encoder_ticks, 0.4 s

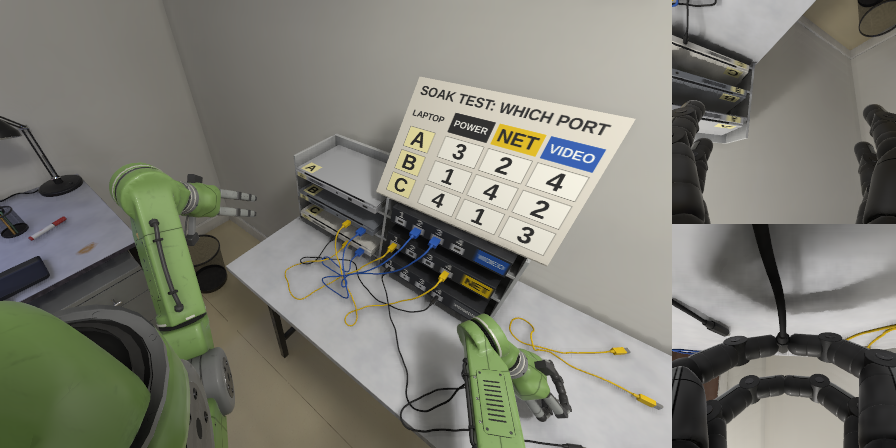R joints -13 -16 62 47 -13 -116 39, 511 -298 843, 13 -78 -62, 99 17 0, 5, tips 18 -11 130, 18 11 130, -18 6 129, -18 -5 129. L joints 47 -13 77 76 60 -117 -68, 498 519 1111, 71 25 -66, -34 94 0, 126, tips 19 74 147, 18 -74 147, -18 -74 147, -18 74 147. Torso joints 684. Base. Head 25 41. Camera 109 37 1539, 68 32 -66, 42 -91 0
1896,1868,2757,2577,1898,724,2488,5,18,-11,130,18,11,130,-18,6,129,-18,-5,129,2586,1904,2925,2916,2730,715,1278,126,19,74,147,18,-74,147,-18,-74,147,-18,74,147,684,0,0,2048,2331,2518

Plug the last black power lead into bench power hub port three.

1826,1774,2810,2659,1892,733,2429,0,18,-5,126,18,1,125,-18,-2,125,-18,2,125,2587,1903,2925,2916,2730,715,1278,126,19,73,147,18,-74,147,-18,-73,147,-18,74,147,684,0,0,2048,2330,2518
